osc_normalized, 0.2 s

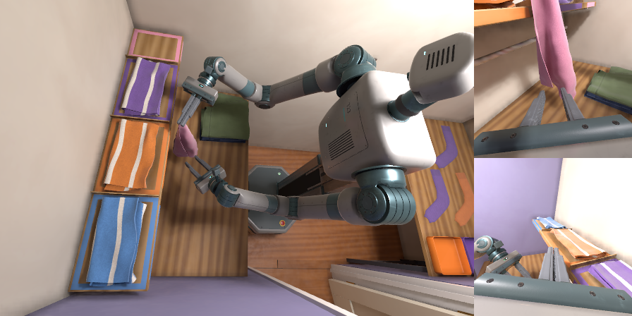R 660 -75 439, 43 88 -22, 90 -44 -1, 2. L 617 1 219, 58 -67 -47, -76 -65 0, 40. Base. Camera 584 338 1202, -16 -35 -92, -98 -1 17

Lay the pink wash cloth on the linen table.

[0.000, 0.000, 0.000, 0.000, 0.000, 0.000, 1.00, 0.006, -0.008, 0.000, 0.000, 0.000, 0.000, 0.37, 0.000, 0.000, 0.000]
